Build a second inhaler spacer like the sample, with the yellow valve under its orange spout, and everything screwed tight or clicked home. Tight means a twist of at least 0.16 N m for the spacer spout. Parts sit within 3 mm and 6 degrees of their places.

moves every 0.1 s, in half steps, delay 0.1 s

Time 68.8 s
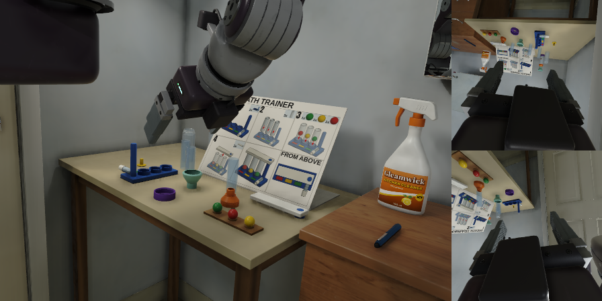C513 R488525382460563567419509442094e521421343 L381507445565566537449502586094e348401415

hold
R500500500497498502500 L503500498497502500500
R500500500492496506500 L509502495494506502500
R500504500483490511500 L518504493485516504500
R500506497474482513500 L527504489477526506500
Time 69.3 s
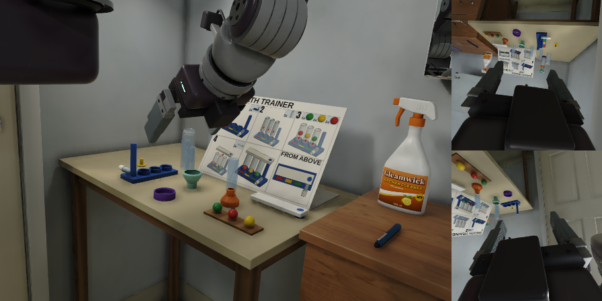C513 R488525382456564563420504440094e521420345 L382508445566568533452505587094e349401416

R502508499467474513500 L533506487472532510500
R502508499463468511500 L536508484472538512500
R505508496464462506500 L536508484474546516500
R507508492468458498500 L530508484478550517500
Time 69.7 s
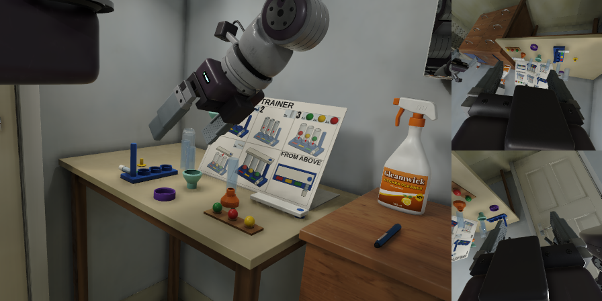C513 R488527381440572535434481427094e519417357 L390509442564576501474521594094e357399421

R508506491470454491500 L528508483482556519500
R508506491472450487500 L526506482487560518500
R509506493477448480500 L523504484494566518500
R513506494480446475500 L523504487499572518500
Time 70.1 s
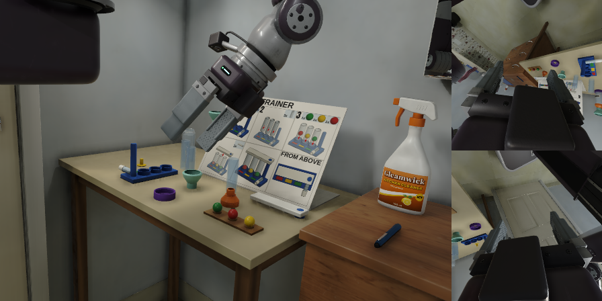C513 R490529380438579502457468415094e513416371 L395511439549582471506530595094e369400428

R516506498486450470500 L521506488504580518500
R521508501495456465500 L520508489507584512500
R523510507508468458500 L521510491512588508500
R523512513519480457500 L525510496515592506500
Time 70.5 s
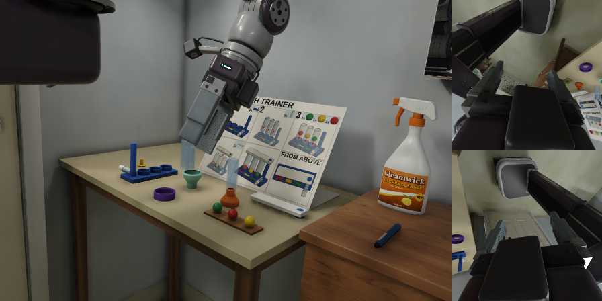C513 R494531380465590474484467407094e503413381 L401513437511588453560532573094e384402430

R522510518530494458500 L537510499522592498500
R523508523539504459500 L550510501530590489500
R523506520539510466500e499488493 L552510502530574484500e526490469
R514506517535514480500e516498498 L548508503526554482500e523486464
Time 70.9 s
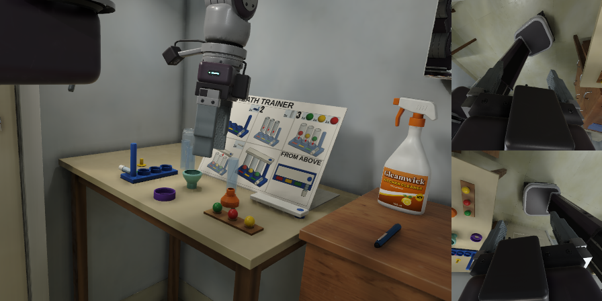C513 R500534385496600495480494402094e496408380 L410516437486595472595520524094e398402424

R507506518533516489500 L541508503525540480500e513486472
R508506519533516494500 L541508503524538479500
R512506518540526502500e540522470 L551508503530546474500
R513506520550534514500e555536451 L561508500539554469500e511490466
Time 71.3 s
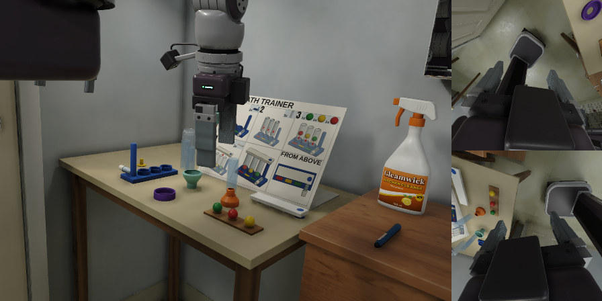C513 R502535390504598520469520407094e500409380 L420518438495600493600505493094e402399417

R510502515547534524500 L557504498540548470500
R507500512536528530500 L551502500533538474500
R506504513529522530500 L542504502528532478500
R504504518528522539500 L547504504534534478500
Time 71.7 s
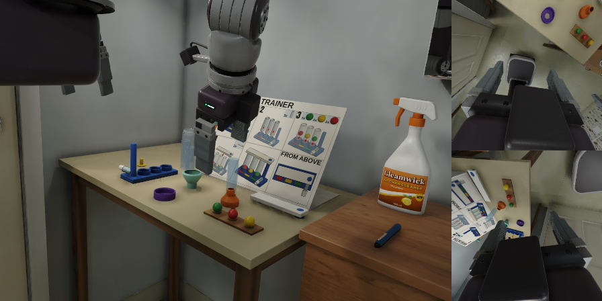C513 R504536393496588548445538426094e511415370 L432519438517597517591492459094e405398411

R503504520528524552500 L557502504543542474500
R504504515523522558500 L561500503548544470500
R503502510516516556500 L556500499546538471500
R502502506509508547500 L541500500538528477500
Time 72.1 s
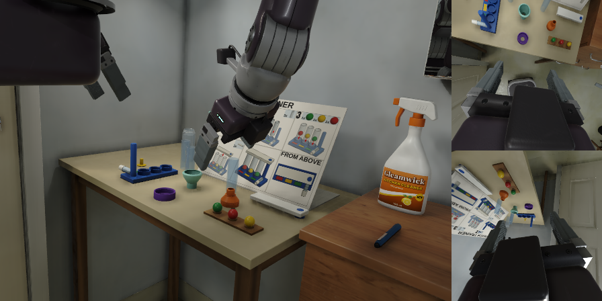C513 R505537398475572565422525443094e524425362 L445520439542583536572494431094e411403410

R500500503505504532500 L525498503529520485500
R498500501502502519500 L511498504515510490500
Re507510499 L501500502506502495500e491512492
R497498500
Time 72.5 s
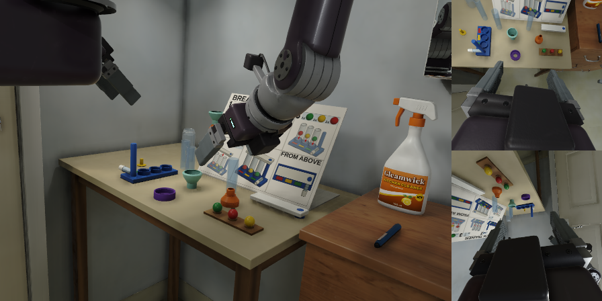C513 R506537399462563568417509445094e529431359 L451520439555571543562500422094e416410412

hold
L497496500500500500500
hold
hold
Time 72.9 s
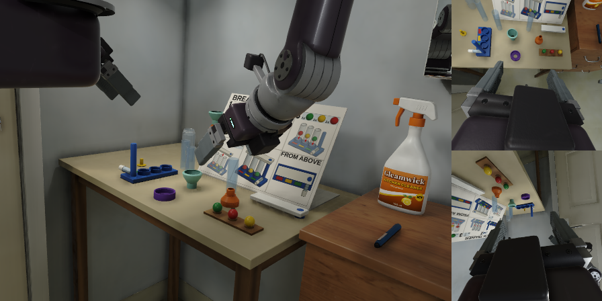C513 R505537399462563568417509445094e529432359 L451520439555571544562500422094e415410410

hold
R494496499
hold
hold
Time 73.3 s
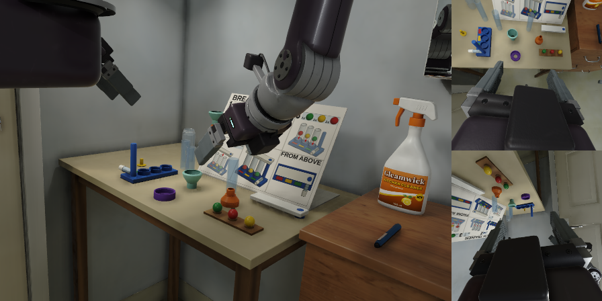C513 R505537399462563568417509445094e529431359 L451520439555571544562500422094e414410410

hold
B503500503
B511502511
B522504522
B534507533
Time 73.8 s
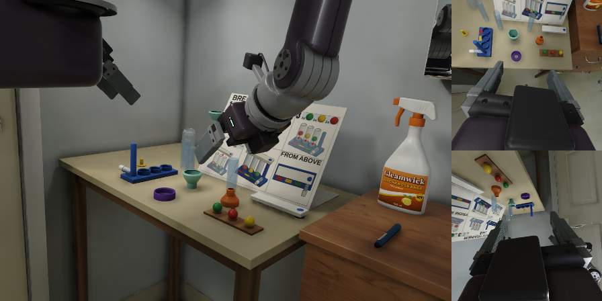C513 R505536401461563568417509444094e529431363 L450520440555571545563500423094e414410412

L499504511 B545509543
R500502510 B552511551
B557512557
B560513559
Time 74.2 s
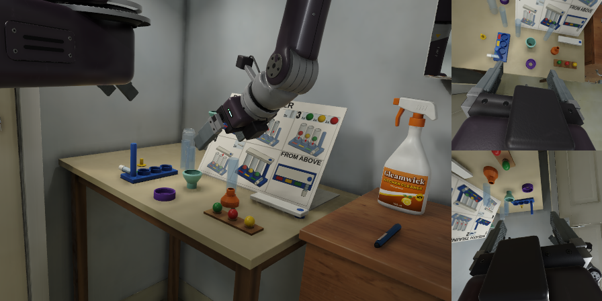C513 R502537425455563563423509436094e530431395 L443520459550571550571500429094e410410430

B560513559
B557513557
B553512553
B546510545
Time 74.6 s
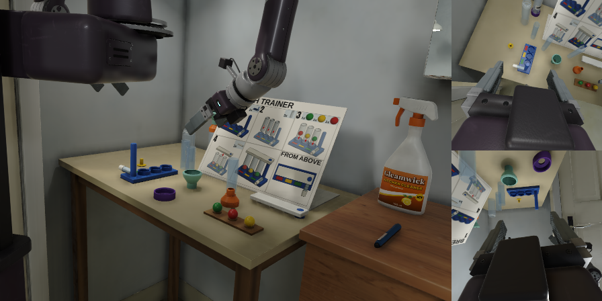C513 R490537471443563553437509423094e524431440 L426520493539571559583500444094e400410454

B537507536
B525504525
B513502513
hold
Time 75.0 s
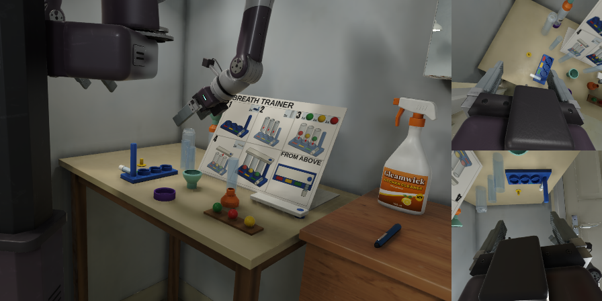C513 R479537496438563546446509416094e517431468 L412520510532571562589500454094e392410468

hold
hold
hold
hold
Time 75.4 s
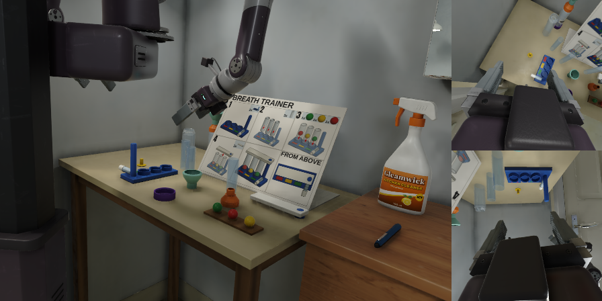C513 R478536495437563547447509416094e516431470 L412520509532571563589500454094e391410469

hold
hold
hold
R497502510505494491496 L505510503500502500482
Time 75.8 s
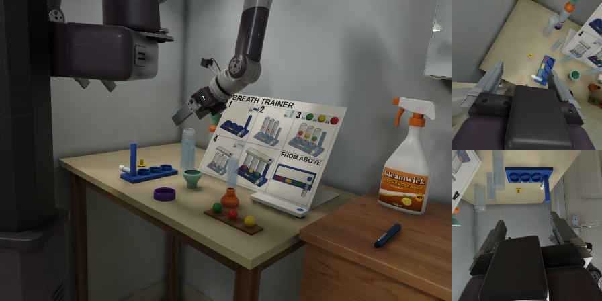C513 R478537497438563546447509416094e516431470 L412520510532571563589500455094e391410469

R497508528513488477493 L511526517500506500464
R498512555522478457500 L518548532502510499500
R499514575528470442496 L525568544502514499480
R498516588532462431500 L531582552502516499500
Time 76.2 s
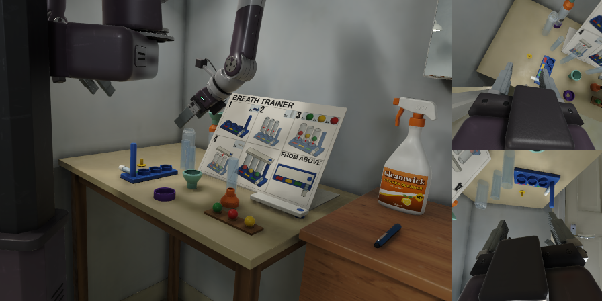C513 R478539503444569547458525413087e510430475 L415526514534571562587500451058e392416474

R499516592533458425500 L538586554502518499500
R498512588530456425500 L544588552503518498500
R494510582525458429497 L547588552503518498500
R491510576522460434500 L541586552503518498500
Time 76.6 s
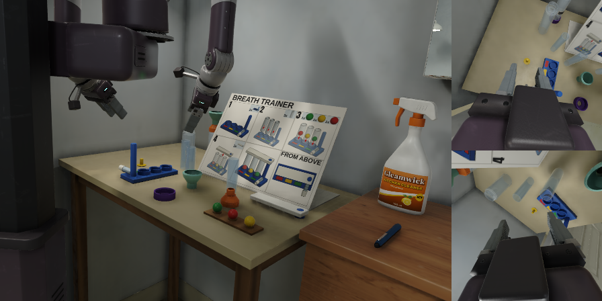C513 R478542520465579550499553415083e493427485 L422542525541570558581500442042e395435485

R490512571519462437500 L536582548503518498503
R487516564515464439500 L530572540503514498500
R482520558512466442500 L523562533503510498496
R480524555511468443500 L515546519503506498500
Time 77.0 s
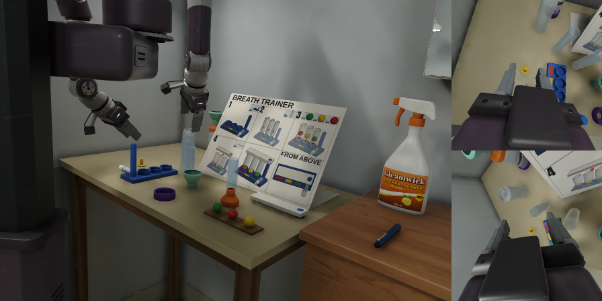C513 R477546538491582556554551433080e478430491 L432563537550568553573500431045e396456491

R480526552509470444500 L508528507502504499500
R480528552508470443500 L503514500
R481528551506470444500 L502506499
R484528544505476452500
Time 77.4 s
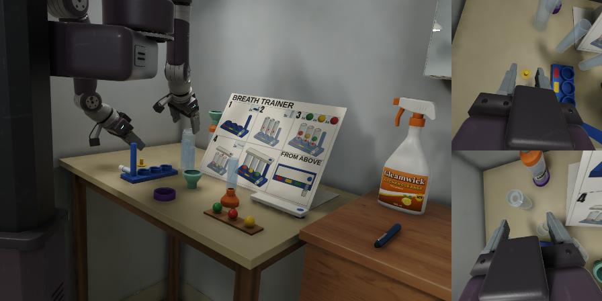C513 R472552550511578561584526452080e465440496 L434570540553567552570500429041e396465492

R488526533503482462500
R492522519501488476500
R496518508501494489500
R500512500
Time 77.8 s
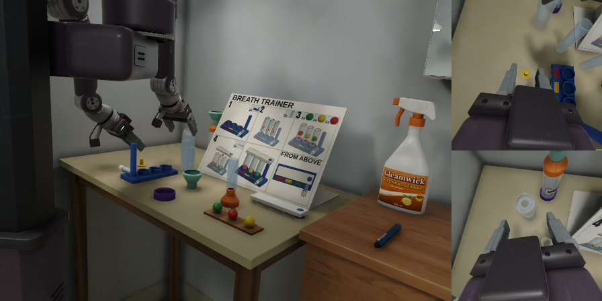C513 R470558558523573565594502466080e457450499 L435570540553567552570500429041e397465492

R500506500502500499500
hold
hold
hold
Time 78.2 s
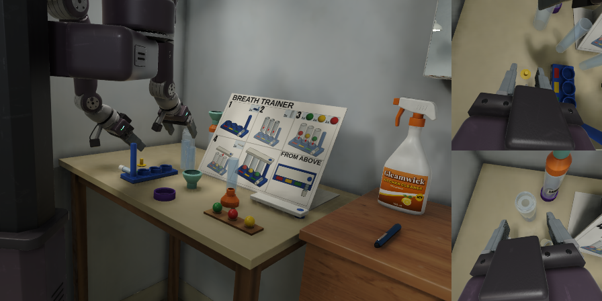C513 R470560559523572566594500466080e457452499 L435570540553567552570500429041e397465492

hold
hold
R499496496 L498498497
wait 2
R500498497
hold
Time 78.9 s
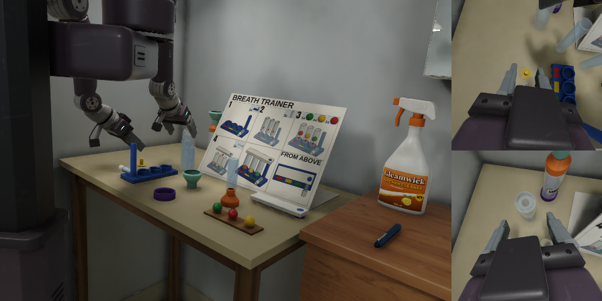C513 R470560558523572566594500466080e457452499 L434570540553567552570500429041e396465492

R500498500 L500498497
R501502504 L504504499
R506510511 L508514501
R510522523 L514526504
R515532534 L516534508500502500500
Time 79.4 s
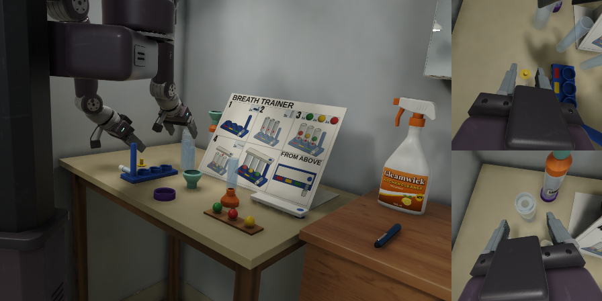C513 R470561560523572566594500466080e458454499 L435572540553567552570500429041e397467492

R515536542 L513536507
R515536542 L511530504
R512530534 L507516502
R509522524 L503508500500500500460
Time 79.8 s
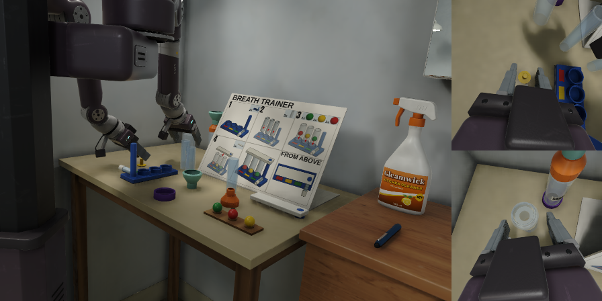C513 R474569568523572565594500466080e460464500 L439580542553567552570500428041e398475491

R504512515
R502506506500500500500
hold
hold
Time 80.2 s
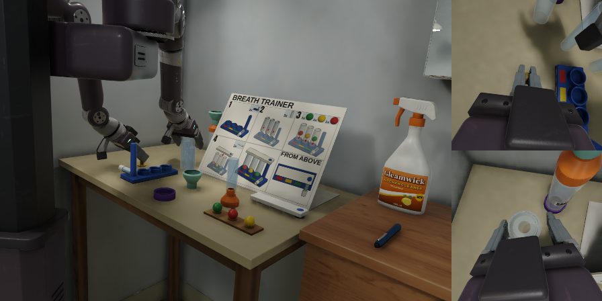C513 R475573572523572565594500466080e461471500 L439581542553567552570500428011e398477491

R499496498500500500460
R499496498500500500460
R499496498500500500460
R499498498500500500460
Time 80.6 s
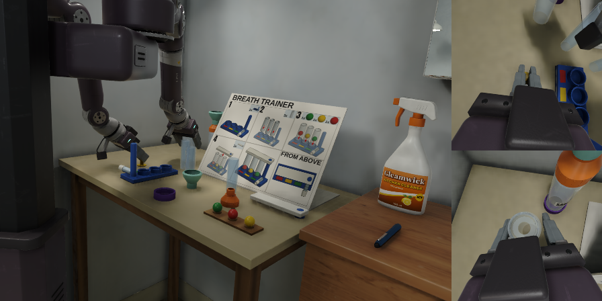C513 R475573573523572565594500466051e461471500 L439581542553567552570500428011e398477491

R499498498502500499490
R499498498502500499490
R499498496500500500490
hold
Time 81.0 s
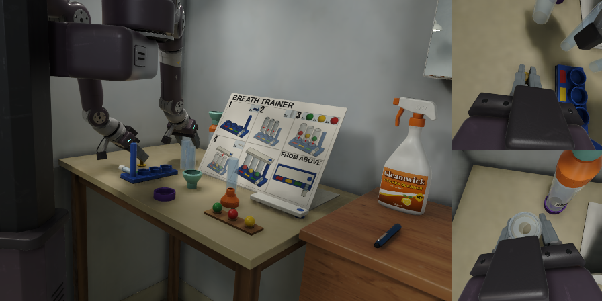C513 R475573573524572565594500466051e461471500 L439581542553567552570500428011e398477491

hold
R499498498
hold
hold
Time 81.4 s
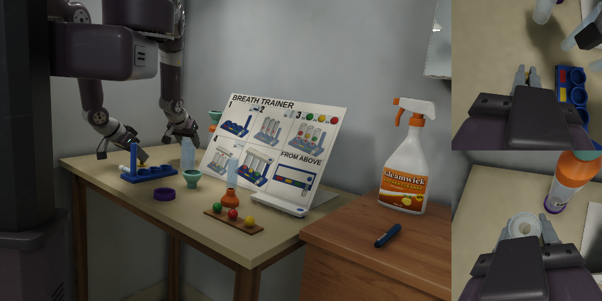C513 R475573573524572565594500466051e461471500 L439581542553567552570500428011e398477491

R499492498 L499492498
R499484496 L495484497500498500500
R500468490 L484470492500494500500
R498454481 L470456488500486500500
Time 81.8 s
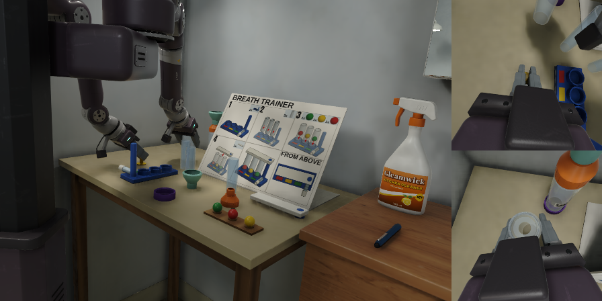C513 R475571572523572565594500466051e461469500 L438579542553567552570500429011e398475491

R495438471 L451444483500474500500
R494426461 L431438478498466501500
R495418455 L422438475500462500500
R494414454 L423446477500464500500
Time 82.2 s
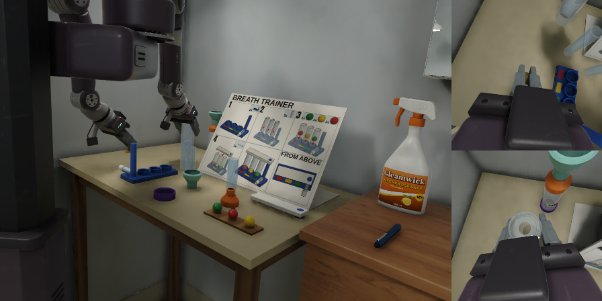C513 R475558566523572566594500466051e461455500 L427567538541567561583500444011e398462491

R495418453 L439458485501472502500
R497428454 L460472491503480500500
R499446467 L481486495
R499464480 L493494498500496500500
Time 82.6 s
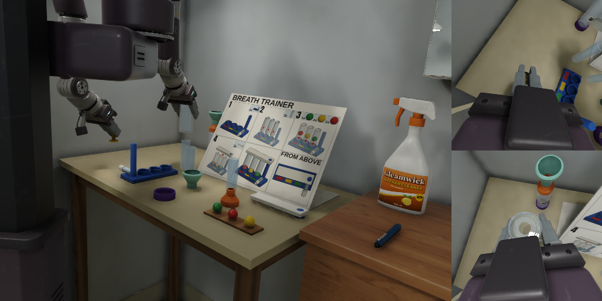C513 R474541556523572566594500466051e460436495 L416559536530567568592500460011e396452489

R500480490
hold
hold
hold
B496501497
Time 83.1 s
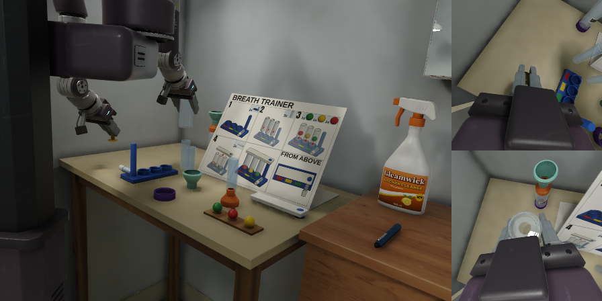C513 R474538555524572565594500466051e460431493 L415559536529567568592500461011e396451489

B486505488
B472510476
L497494490 B459514465
B450517457
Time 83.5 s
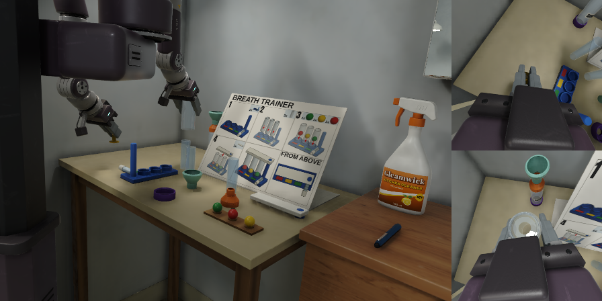C513 R477539548526573564593500463051e461431486 L418560531532567567590500457011e396451484

B446518454
B449517457
B457515463
B468511472
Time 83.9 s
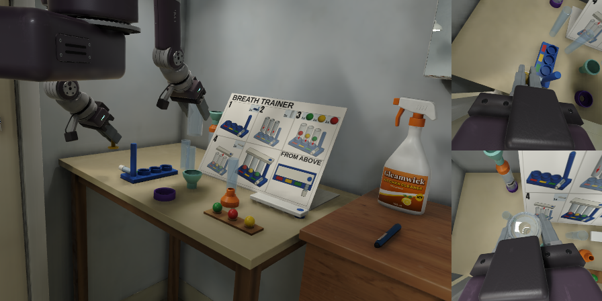C513 R486537515534572561587500451051e463431458 L425558505540567563584500446011e398451464

B483506485
hold
hold
L502502503
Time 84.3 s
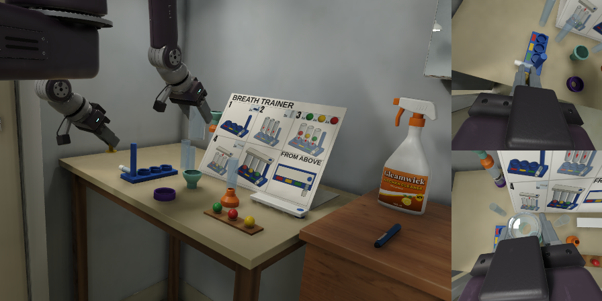C513 R488538503537572559585500447051e462431447 L427558497543567561581500442011e398452456

hold
hold
hold
hold
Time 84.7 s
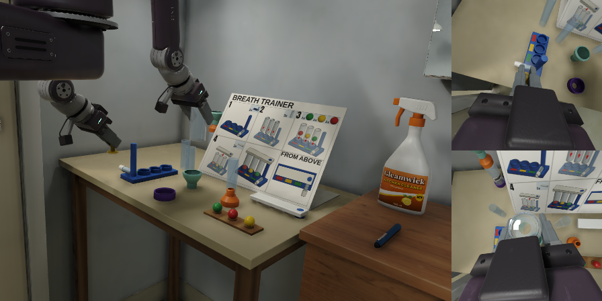C513 R489538504537572559585500447051e462431447 L428559498543567560581500442011e398451456

hold
hold
R498498497
R492504486500496500500
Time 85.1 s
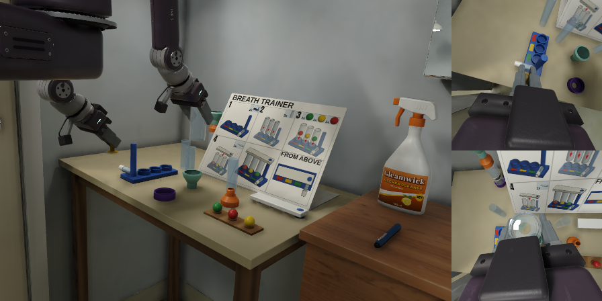C513 R489538504537572559585500447051e462431447 L428559498543567560581500442011e398451456

R484514474500492500500
R475530456500488500500
R464546439500482500500
R457558427500476500500
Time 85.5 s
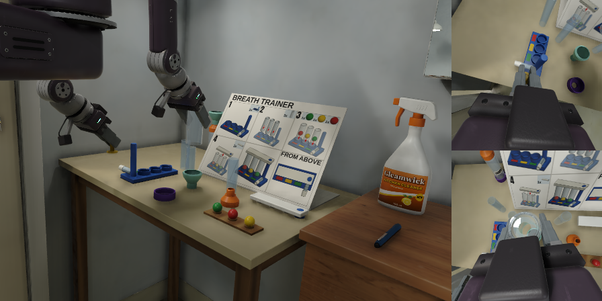C513 R486542499534572560587500451051e462433447 L427559497543567560581500442011e398451456

R455564418500474500500
R455566418501474502500
R457564427501476502500
R466552441500482500500
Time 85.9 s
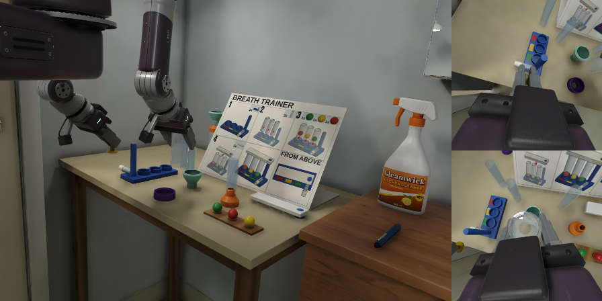C513 R477555483523572565595500468051e464445449 L427559497543567560581500442011e398451456

R475538459500488500500
R485524478
R494514492500496500500
R497508500500498500500
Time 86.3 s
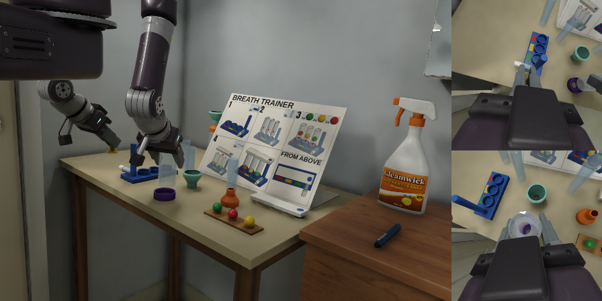C513 R471564474516572567597500477051e465455449 L427559497543567560581500442011e398451456

R498504501
hold
hold
hold
R498498497
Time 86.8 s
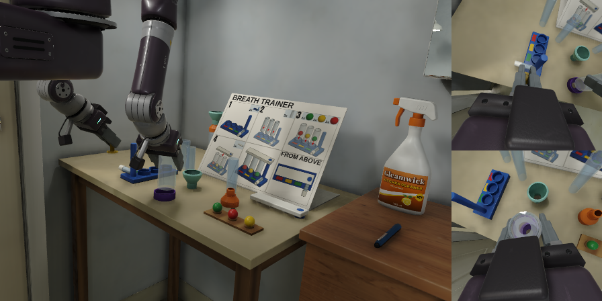C513 R471566474516572568597500478051e465457449 L427559497543567560581500442011e398451456

R496500498
R496504498
R496506498
R496508498
